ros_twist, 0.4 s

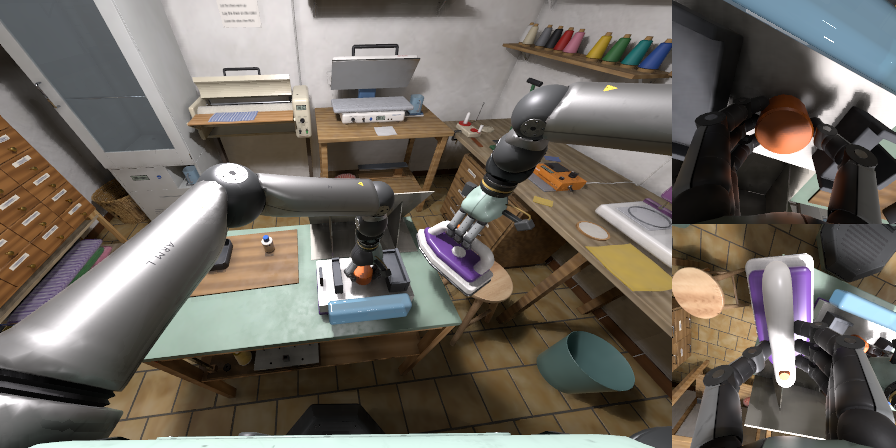R 516 -341 278, 0 0 -100, -51 86 0, 22, tips 0 -22 145, 23 18 146, 0 18 146, -23 18 146. L 524 -94 94, 0 0 -100, -44 90 0, 52, tips 0 35 145, 23 -25 147, 0 -34 147, -23 -26 147. Base. Camera 140 -6 711, 70 0 -71, -1 -100 0

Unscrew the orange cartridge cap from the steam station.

right_twist: {linear: {x: 0.000, y: 0.000, z: 0.000}, angular: {x: 0.00, y: 0.00, z: 0.00}}
right_gripper: {position: 0.007}
right_thumb: {thumb_x: 0.000, thumb_y: 0.000, thumb_z: 0.000}
right_index: {index_x: 0.000, index_y: 0.000, index_z: 0.000}
right_middle: {middle_x: 0.000, middle_y: 0.000, middle_z: 0.000}
right_ring: {ring_x: 0.000, ring_y: 0.000, ring_z: 0.000}
left_twist: {linear: {x: 0.000, y: -0.001, z: 0.001}, angular: {x: 0.00, y: 0.01, z: 0.69}}
left_gripper: {position: 0.037}
left_thumb: {thumb_x: 0.000, thumb_y: -0.002, thumb_z: -0.001}
left_index: {index_x: 0.000, index_y: 0.000, index_z: 0.000}
left_middle: {middle_x: 0.000, middle_y: -0.003, middle_z: 0.002}
left_ring: {ring_x: 0.000, ring_y: -0.002, ring_z: 0.000}
cmd_vel: {linear: {x: 0.000, y: 0.000}, angular: {z: 0.000}}
